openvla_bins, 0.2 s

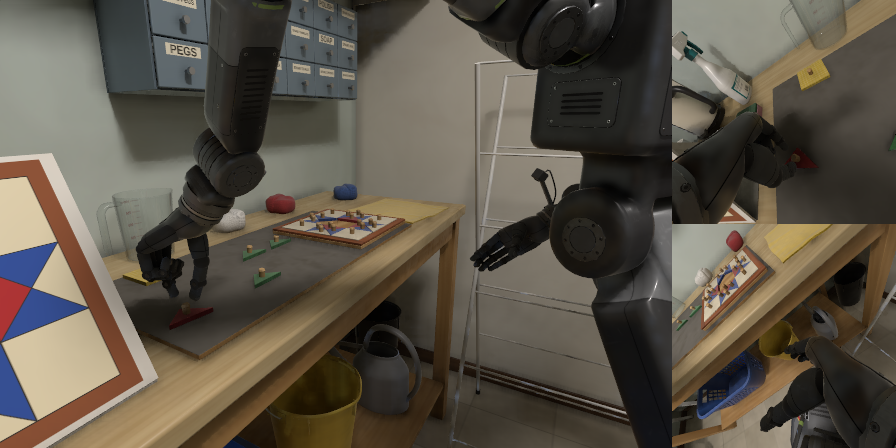R 358 73 912, -71 58 -40, -36 20 91, 96, tips 15 -12 123, 21 106 124, 4 106 125, -13 107 122, -28 104 102. L -228 98 598, 1 97 26, 96 6 -28, 11, tips 15 -29 124, 15 -65 126, 7 -44 74, -10 -40 66, -22 -39 60. Base. Camera 305, -1 -97 -26

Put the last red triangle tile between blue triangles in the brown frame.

128 128 128 128 128 128 255 128 128 128 128 128 128 128 128 128 128 128 128 128 128 128 128 137 131 128 128 128 29 128 128 128 128 128 128 128 128 128 128 128 128 128 128 128 128 128 128
